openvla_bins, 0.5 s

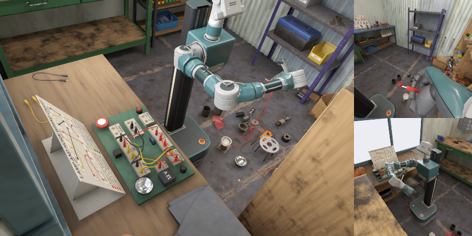R 469 -177 1332, -51 27 82, 65 -50 57, 0, tips 18 35 106, 20 56 108, 7 45 63, -10 43 56, -22 42 50. Base. Camera 1791, 14 -66 -74

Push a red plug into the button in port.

133 102 98 128 128 128 0 129 128 128 128 128 128 128 128 128 128 128 128 128 128 128 128 128 128
